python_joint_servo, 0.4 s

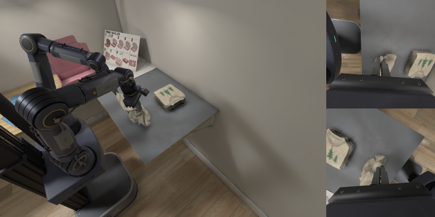R joints -22 13 -6 100 -22 66 81, 442 -175 992, 15 0 -99, -83 -54 -13, 2. L joints -24 22 18 99 -30 70 -38, 405 34 992, 15 1 -99, 99 0 15, 4. Torso joints 430. Base. Camera 225 -729 1582, 38 57 -73, 79 -61 -7
right.servo_j([-0.390, 0.221, -0.113, 1.749, -0.386, 1.145, 1.409])
right.gripper.move(0.002)
left.servo_j([-0.413, 0.377, 0.309, 1.731, -0.516, 1.217, -0.665])
left.gripper.move(0.004)
torso.move(0.430)
base.move(0.000, 0.000, 0.000)

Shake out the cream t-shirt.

right.servo_j([-0.468, 0.142, -0.101, 1.683, -0.414, 1.222, 1.661])
right.gripper.move(0.000)
left.servo_j([-0.429, 0.292, 0.317, 1.649, -0.544, 1.301, -0.707])
left.gripper.move(0.002)
